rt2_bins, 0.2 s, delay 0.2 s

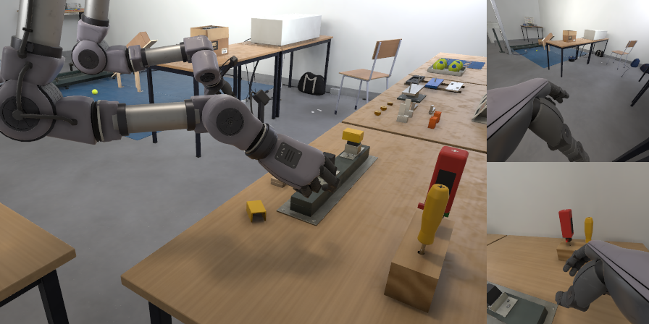R 417 -291 135, 47 46 -76, 71 -70 2, 39, tips 15 20 124, 23 74 126, 5 74 125, -11 40 66, -27 38 60. L 360 325 103, 60 12 -79, 25 -97 4, 96, tips 15 12 123, 26 -105 124, 5 -106 125, -16 -106 122, -40 -102 103. Base. Camera 159 -909 475, 17 89 -43, 98 -18 2

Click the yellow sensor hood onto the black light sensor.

0 128 128 128 128 128 128 153 128 128 128 128 128 128 128 128 128 128 128 128 128 128 128 128 128 128 128 128 128 0 128 128 128 128 128 128 128 128 128 128 128 128 128 128 128 126 125 128
